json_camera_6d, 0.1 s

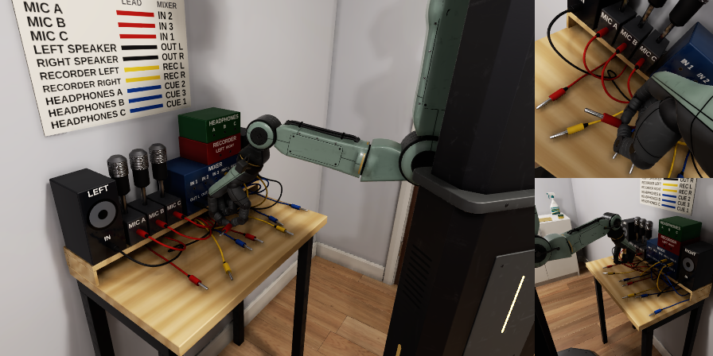R -90 124 873, 14 97 22, -87 1 50, 0, tips 22 45 129, 25 65 131, 8 53 82, -13 49 73. Base. Camera 539, 2 -92 -39
{"arm": {"position": [-0.090, 0.124, 0.873], "rotation": [-0.476, 0.258, -0.841, -0.869, 0.014, 0.495], "gripper": 0.000, "thumb": [0.022, 0.045, 0.129], "index": [0.025, 0.065, 0.131], "middle": [0.008, 0.053, 0.082], "ring": [-0.013, 0.049, 0.073]}, "base": [0.000, 0.000, 0.000]}

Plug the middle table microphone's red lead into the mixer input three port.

{"arm": {"position": [-0.085, 0.111, 0.876], "rotation": [-0.718, 0.156, -0.678, -0.689, -0.019, 0.725], "gripper": 0.000, "thumb": [0.023, 0.049, 0.126], "index": [0.026, 0.060, 0.129], "middle": [0.008, 0.053, 0.082], "ring": [-0.013, 0.049, 0.073]}, "base": [0.000, 0.000, 0.000]}
